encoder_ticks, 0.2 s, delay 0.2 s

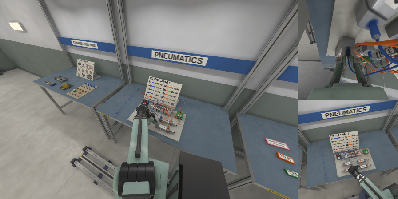R joints 73 80 10 10 -35 -82 98, 64 -485 71, -55 -16 -82, 26 -96 1, 10. Torso joints 713. Base. Camera -22 89 852, 20 -74 -65, -96 -27 0
2875,2954,10,10,1644,1110,3163,10,713,0,0,2048

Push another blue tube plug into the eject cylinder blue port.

2878,2944,12,12,1652,1116,3162,0,712,0,0,2048
